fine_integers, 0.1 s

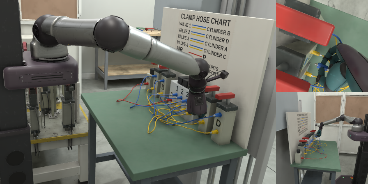R 590 -274 978, 45 73 -52, -6 -55 -83, 0, tips 18 36 106, 19 58 108, 7 45 63, -11 42 56, -22 42 51. Base. Camera -162 -1027 1393, 49 81 -33, 86 -50 7
59003,-27400,97836,-21256,3349,-4754,0,1781,3611,10578,1861,5754,10765,650,4461,6267,-1056,4236,5579,-2216,4220,5055,0,0,0

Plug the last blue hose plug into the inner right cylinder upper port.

59339,-27366,97805,-21265,3369,-4626,0,2174,6187,8675,2446,3147,8751,652,4466,6264,-1077,4260,5554,-2152,4133,5116,6,-2,2
